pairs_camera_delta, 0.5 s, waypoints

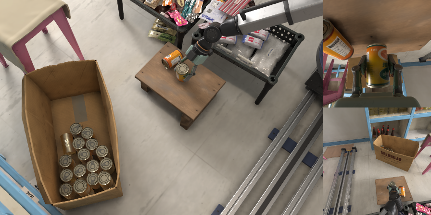R 88 -146 1466, -51 66 55, 61 73 -30, 52. Base. Camera 1484, 3 -40 -92

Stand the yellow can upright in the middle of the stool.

position x=-1 y=+0 z=+12 rotation rx=-3.9 ry=-4.8 rz=+2.0 grip=-10
